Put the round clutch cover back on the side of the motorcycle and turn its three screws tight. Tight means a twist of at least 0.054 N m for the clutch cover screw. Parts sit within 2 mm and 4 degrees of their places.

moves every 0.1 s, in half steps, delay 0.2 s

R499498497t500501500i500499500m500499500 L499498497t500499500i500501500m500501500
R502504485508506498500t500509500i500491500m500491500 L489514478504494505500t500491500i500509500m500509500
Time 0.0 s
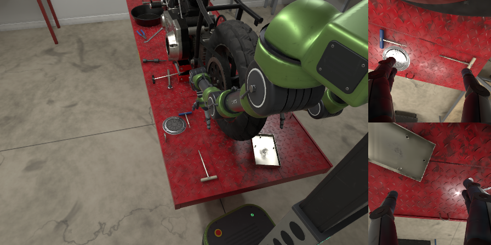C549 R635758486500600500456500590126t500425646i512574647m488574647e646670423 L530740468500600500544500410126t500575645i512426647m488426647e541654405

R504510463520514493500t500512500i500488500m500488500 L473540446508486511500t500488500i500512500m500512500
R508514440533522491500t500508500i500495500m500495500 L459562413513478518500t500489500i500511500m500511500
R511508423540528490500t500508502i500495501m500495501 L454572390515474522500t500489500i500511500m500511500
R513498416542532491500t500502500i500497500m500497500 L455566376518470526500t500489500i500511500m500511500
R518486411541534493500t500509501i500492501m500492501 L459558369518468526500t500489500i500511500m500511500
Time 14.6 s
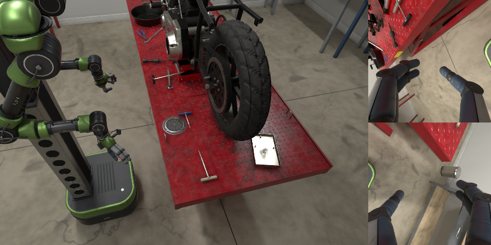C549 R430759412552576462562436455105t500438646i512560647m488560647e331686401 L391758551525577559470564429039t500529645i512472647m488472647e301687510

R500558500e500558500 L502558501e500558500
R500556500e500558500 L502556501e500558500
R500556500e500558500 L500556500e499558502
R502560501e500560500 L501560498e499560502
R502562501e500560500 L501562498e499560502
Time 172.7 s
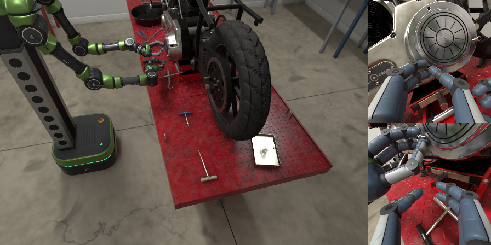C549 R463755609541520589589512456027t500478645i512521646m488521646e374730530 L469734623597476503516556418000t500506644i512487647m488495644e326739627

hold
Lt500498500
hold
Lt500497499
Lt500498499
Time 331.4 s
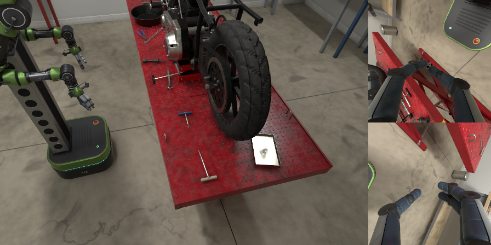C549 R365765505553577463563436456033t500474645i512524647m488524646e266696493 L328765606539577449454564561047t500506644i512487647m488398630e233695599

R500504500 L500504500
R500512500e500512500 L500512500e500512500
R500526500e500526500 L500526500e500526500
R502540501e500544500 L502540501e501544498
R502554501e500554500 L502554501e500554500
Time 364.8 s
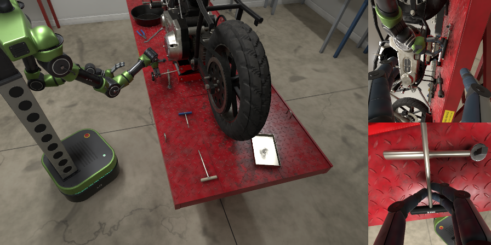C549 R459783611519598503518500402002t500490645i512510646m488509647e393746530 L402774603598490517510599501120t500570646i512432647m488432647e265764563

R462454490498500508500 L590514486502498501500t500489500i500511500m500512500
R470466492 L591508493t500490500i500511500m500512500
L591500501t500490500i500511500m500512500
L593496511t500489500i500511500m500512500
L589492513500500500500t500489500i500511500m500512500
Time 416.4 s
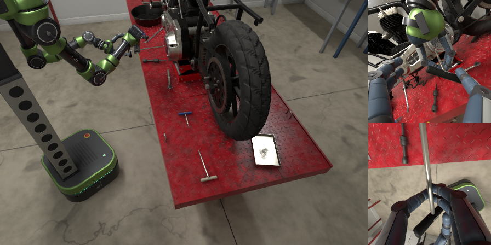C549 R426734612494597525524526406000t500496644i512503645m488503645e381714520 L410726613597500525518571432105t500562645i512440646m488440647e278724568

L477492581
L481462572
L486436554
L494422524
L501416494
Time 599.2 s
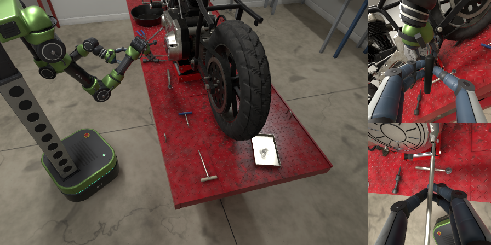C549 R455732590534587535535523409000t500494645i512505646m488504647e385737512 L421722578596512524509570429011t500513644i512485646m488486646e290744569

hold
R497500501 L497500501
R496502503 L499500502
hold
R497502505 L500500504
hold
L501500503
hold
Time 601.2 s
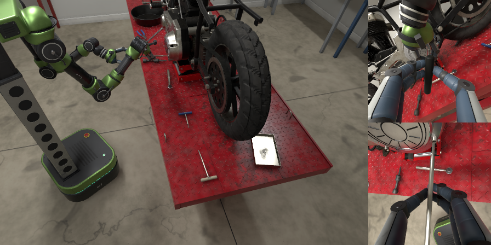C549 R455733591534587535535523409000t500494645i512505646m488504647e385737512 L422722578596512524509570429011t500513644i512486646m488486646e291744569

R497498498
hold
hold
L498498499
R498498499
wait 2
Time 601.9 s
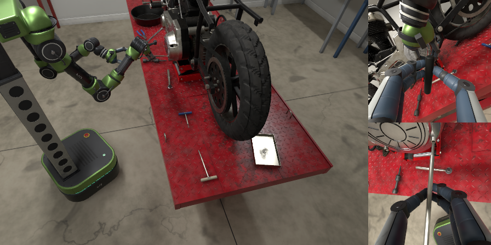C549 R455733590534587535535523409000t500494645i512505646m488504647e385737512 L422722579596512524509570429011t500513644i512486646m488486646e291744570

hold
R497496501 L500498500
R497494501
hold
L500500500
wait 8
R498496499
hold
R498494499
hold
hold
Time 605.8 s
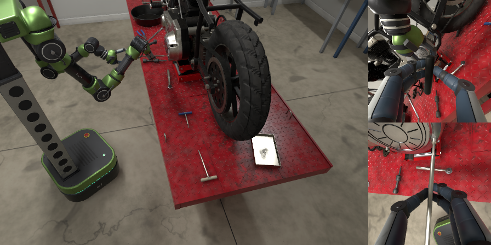C549 R455732591534587535535523409000t500494645i512506647m488504647e385737512 L422723578596512524499591458010t500514644i512486645m488487646e293743569

L499502497524502506500
L498500499518502505500
hold
hold
hold
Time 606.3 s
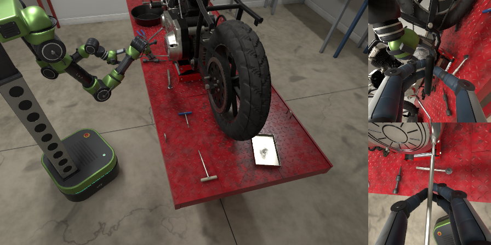C549 R455732591534587535535523409000t500494645i512506647m488503647e385737512 L423724578596512524494596474010t500514644i512486645m488487646e295743568

hold
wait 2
R496500500 L497504498502500497500
R496504500 L497510496501500494500
R496506500 L497516496502500492500
R496508500 L497516496502500492500
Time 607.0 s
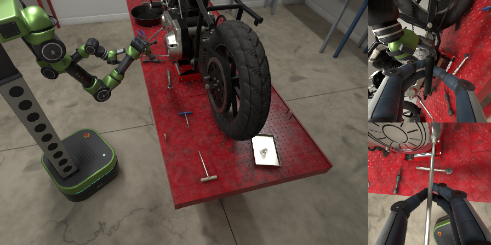C549 R455732591534587535535523409000t500494645i512506647m488503647e385737512 L423724578596512524494597476010t500514644i512486645m488487646e295743568

R497508498 L497516496502498492500
R497510498 L497516496502498492500
R497508498 L498518499502498492500
R497508498t500502499 L500516500503500490500t500480491i500517493m500521490
R498506499m500498499 L500516500503500490500
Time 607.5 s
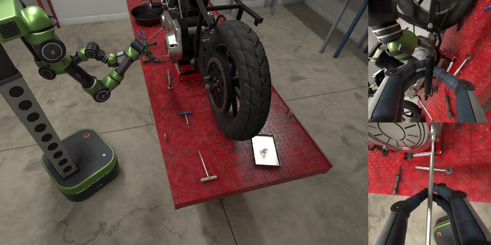C549 R455734590534587535535523409000t500494645i512505647m488503647e384737512 L423728577597507525499597477011t500514644i512486645m488487646e291744568

R498506499 L499516497502500492500
L497510498501500494500
hold
L498500499
hold
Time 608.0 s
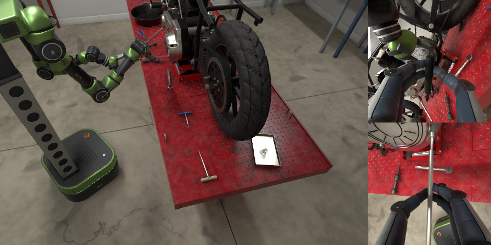C549 R455735590534587535535523409000t500494645i512505646m488503647e383737511 L423731577597501525504597478011t500514644i512486645m488487646e288744568

hold
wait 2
R492502498501500503500t500505498i500496498m500496498
R484508496498500508500t500509495i500492496m500492496
R466508490495500520500t500511495i500491496m500491496
R449506485491500532500t500510495m500491496
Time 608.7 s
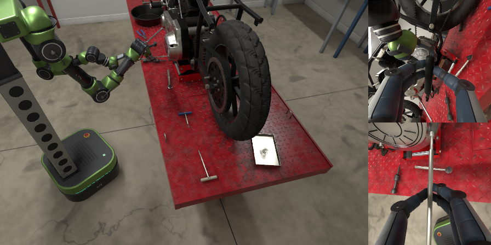C549 R454736590533587535535523409000t500495644i512503646m488503646e383738511 L423731577597501525505597478011t500514644i512486645m488487646e287744568

R433502481490500543500
R426498477487500548500
R423494478486500549500
R429490479488500546500
R445486483491500536500
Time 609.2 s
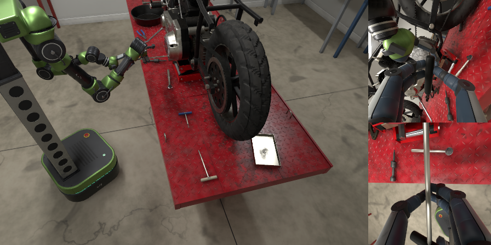C549 R444737587513594530529525408000t500496644i512503646m488502646e384737511 L423731577597501525505597478011t500514644i512486645m488487646e287744568

R463484488494500524500
R479486493497500514500
R490490497
hold
hold
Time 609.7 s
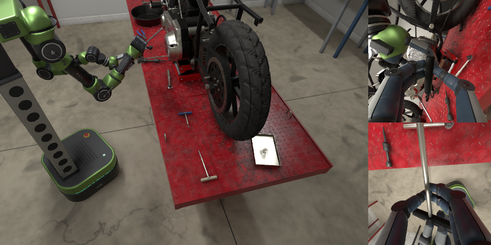C549 R435735584494597525524526406000t500496644i512503645m488502646e386736512 L423731577597501525505597478011t500514644i512486645m488487646e287744568

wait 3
R498496499
R497494501
hold
R497492498
R497494498 Lt500481491i500516493m500520490
hold
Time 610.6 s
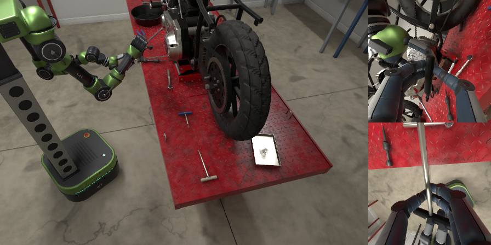C549 R435734584493597525524526406000t500496644i512503645m488502646e386736513 L423731577597501525505597478011t500514644i512486645m488487646e288744568

hold
L497500501t500485493i500512495m500516493
Lt500495498i500504499m500506498
Lt500501500i500499500m500499500
Lt500502500i500498500m500498500
Lt500503500i500497500m500497500
Lt500504500i500496500m500497500
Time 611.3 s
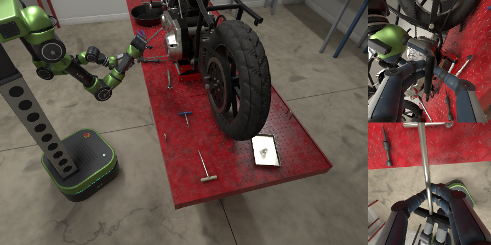C549 R435734584493597525524526406000t500496644i512502645m488502646e386736513 L423731577597501525505597478014t500516644i512484646m488485646e287744568

Lt500506500i500495500m500495500
Lt500505501i500496501
Lm500496501
Li500498501
Li500499500
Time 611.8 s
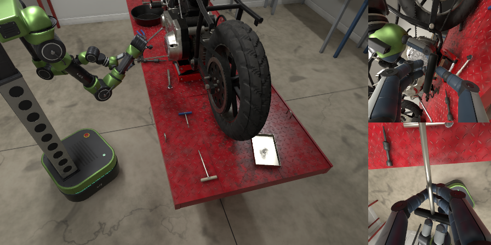C549 R435734584493597525524526406000t500496644i512503646m488502646e386736513 L423731577597501525505597478026t500522645i512479646m488480646e287744568

Lm500499500
hold
L495498497
L493498496
L491500495
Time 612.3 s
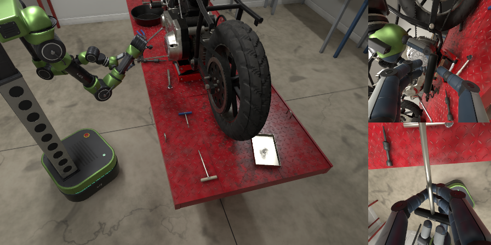C549 R435734584493597525524526406000t500496644i512503646m488502646e386736513 L423731577597501525505597478028t500523645i512478647m488478647e287744568

L490500497
hold
L494498499
hold
hold
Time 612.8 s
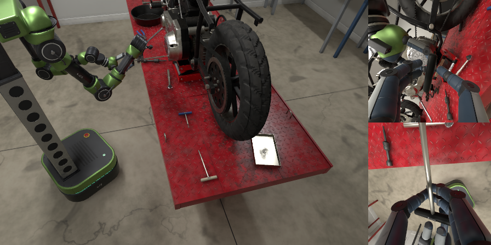C549 R435734584493597525524526406000t500496644i512503646m488502646e386736513 L422731576597501525505597478028t500523645i512478647m488477647e286744568

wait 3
L497500498506498501500
L496502495512498502500
hold
L497500496508500502500
hold
hold
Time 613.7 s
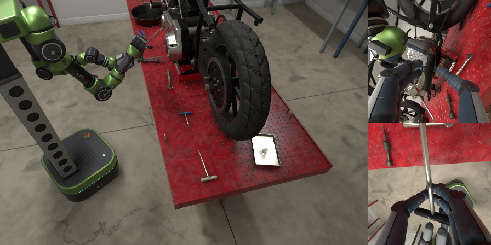C549 R435734584493597525524526406000t500496644i512503646m488502646e386736513 L421731576597501526504598482028t500523645i512478647m488477647e286744568

hold
Lt500496500i500504500m500505500
Li500505500
Lt500496500m500505500
Lt500496500i500505500m500505500
Lt500496500i500505500m500505500
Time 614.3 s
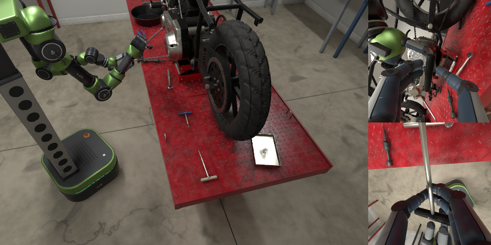C549 R435734584493597525524526406000t500496644i512503646m488502646e386736513 L422731576597501526503599484023t500520645i512480647m488480647e286744568

Lt500498500i500501500m500501500
Lt500493498i500505498m500506498
Lt500486494i500511496m500512495
Lt500481491i500515494m500516493
hold
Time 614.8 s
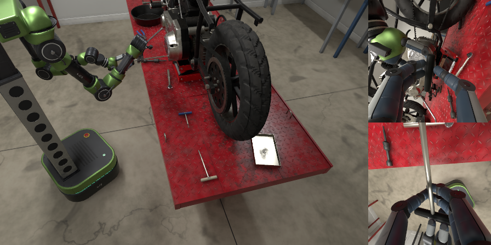C549 R435734584493597525524526406000t500496644i512503646m488502646e386736513 L422731576597501526503599484014t500516645i512485646m488485647e286744568

Lm500515494
hold
hold
hold
L498500499
L500500500
L502500501
L502498501
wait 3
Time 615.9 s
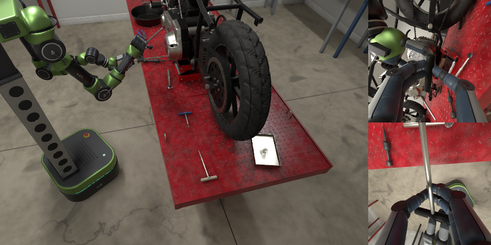C549 R435734584493597525524526406000t500496644i512503646m488502646e386736513 L422731576597501526503599484010t500514644i512487646m488487646e287744568

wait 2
L502500501514500503500
L502500501530500508500
L502502501544500511500
L502502501546500512500
L502502501536500509500
Li500515494
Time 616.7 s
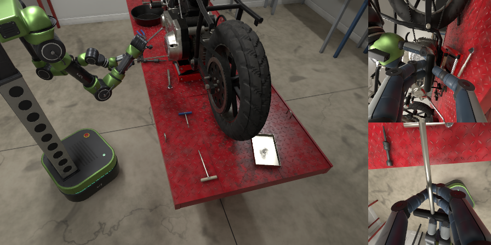C549 R434734584493597525524526406000t500496644i512503646m488502646e386736513 L422732576597501526499600501010t500514644i512487646m488487646e288744567

hold
hold
hold
hold
L502500501516500504500
L502502501530500508500
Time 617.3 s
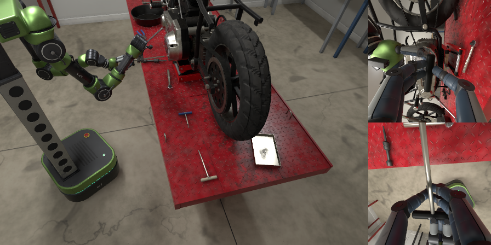C549 R434734584493597525524526406000t500496644i512503646m488502646e386736513 L422732576597501526496599511010t500514644i512487646m488487646e288744567

L502502501544500511500
L502502501546500512500
L502502501536500509500
hold
hold
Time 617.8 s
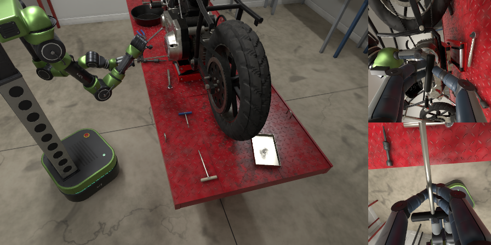C549 R434734584493597525524526406000t500496644i512503646m488502646e386736513 L422733576597501525491595530010t500514644i512487646m488487646e289744567

hold
hold
hold
L502500501516500504500
L503500504530500508500
L503502504544500511500
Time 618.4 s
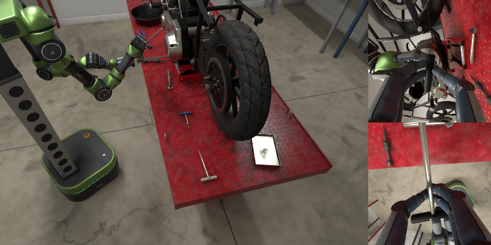C549 R434734584493597525524526406000t500496644i512503646m488502646e386736513 L422733576597501526490592537010t500514644i512487646m488487646e289744566

L503504504547500510500
L503502504536500509500
hold
hold
hold
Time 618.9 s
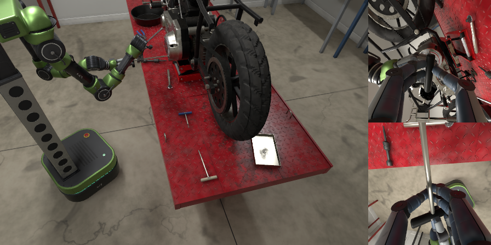C549 R434734584493597525524526406000t500496644i512503646m488502646e386736513 L422734577597501525484580558010t500513644i512487646m488487646e289744566

hold
hold
L502500501516500504500
L501502503530500508500
L503504504544500511500
L502502505547500510500
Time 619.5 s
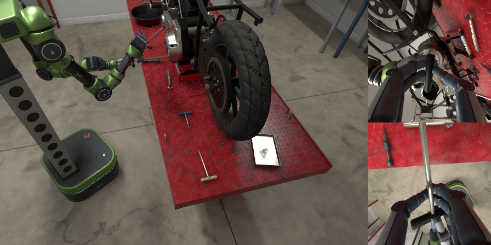C549 R434734584493597525524526406000t500496644i512503646m488502646e386736513 L422734577597501525483576562010t500513644i512487646m488487646e289744566

L500502504536500509500
L501500503
hold
L502498501504500500500
hold
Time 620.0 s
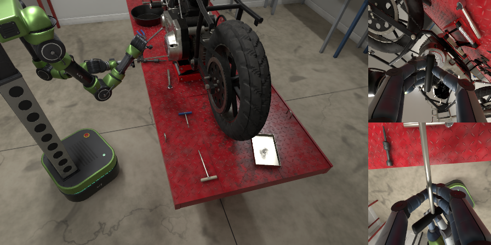C549 R434734584493597525524526406000t500496644i512503646m488502646e386736513 L422735578597501525479559578010t500513644i512487646m488487646e289744566

hold
hold
L502500501514500503500
L501500503530500508500
L500502504544500511500
L502502505547500510500
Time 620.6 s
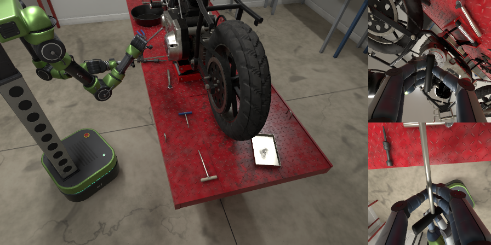C549 R434734584493597525524526406000t500496644i512503646m488502646e386736513 L421735578597501525478554582010t500513644i512487646m488487646e289744566

L500500504536500509500
L501500503
Lt500484493i500516493
hold
hold
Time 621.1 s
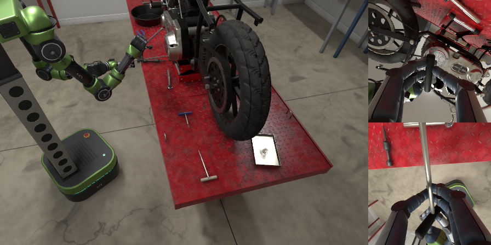C549 R435734584493597525524526406000t500496644i512503646m488502646e386736513 L421736578597501525476534591010t500513644i512487646m488487646e289744566

hold
L501498503517500503500
L502498505531502506500
L502498505544502511500
L501498507546500512500
L502498505536500509500
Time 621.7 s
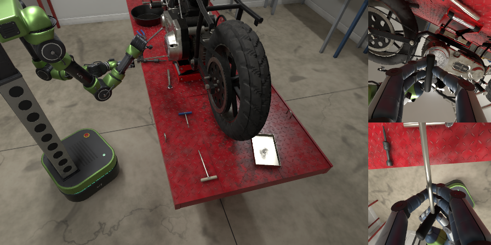C549 R434734584493597525524526406000t500496644i512503646m488502646e386736513 L421736579597501525476528593010t500513644i512487646m488487646e288744566

hold
L502498501
hold
hold
hold
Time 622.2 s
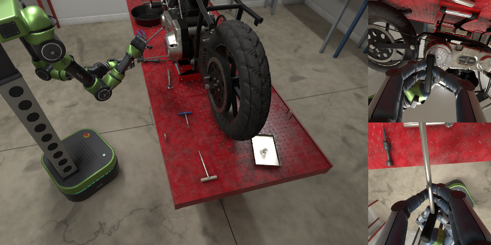C549 R434734584493597525524526406000t500496644i512503646m488502646e386736513 L421736579597501525475507597010t500513644i512487646m488487646e288744566

L501498503516500504500
L500498504530500508500
L499498506544500511500
L500498504547500510500
L500498504536500509500
hold
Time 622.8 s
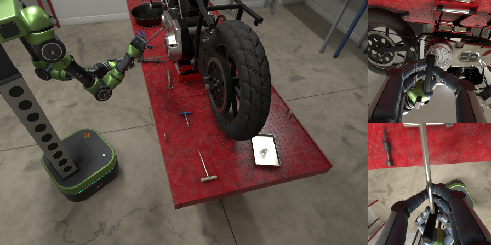C549 R435734584493597525524526406000t500496644i512503646m488502646e386736513 L421736580597501525475491597010t500513644i512487646m488487646e287744566

hold
hold
L502498501503500499500
hold
hold
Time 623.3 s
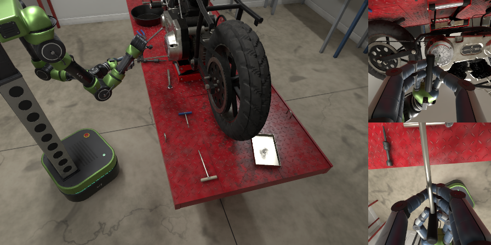C549 R434734584493597525524526406000t500496644i512503646m488502646e386736513 L421736580597501525476479595010t500514644i512487646m488487646e287744566

hold
L502498501516500504500
L501498503530500508500
L502498505544500511500
L501496507547502510500
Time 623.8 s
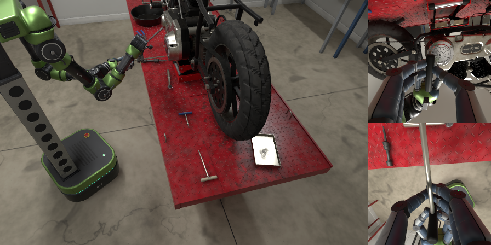C549 R434734584493597525524526406000t500496644i512503646m488502646e386736513 L421736580597501525476476594010t500514644i512487646m488487646e287744566

L500496504536502509500
L501498503522500506500
L502498501512500502500
hold
Li500518492
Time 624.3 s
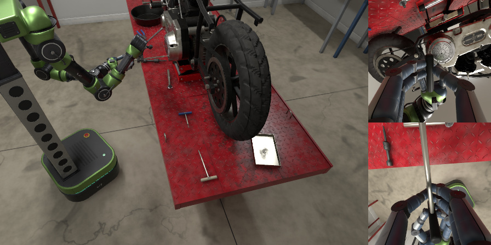C549 R434734584493597525524526406000t500496644i512503646m488502646e386736513 L421735581597501525479454586010t500513644i512486646m488488646e285745567

hold
hold
L502496501514500503500
L501494503527500506500
L501494503527500506500
hold
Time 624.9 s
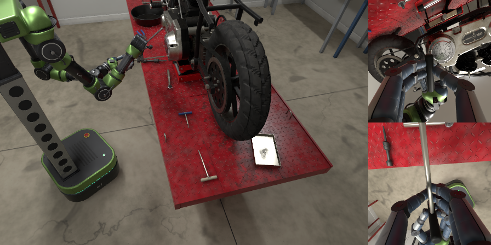C549 R434734584493597525524526406000t500496644i512502646m488502646e386736513 L421735581597501525479449584010t500514644i512485646m488488646e285745567

L502496501i500520491
hold
hold
Li500522491
hold
hold
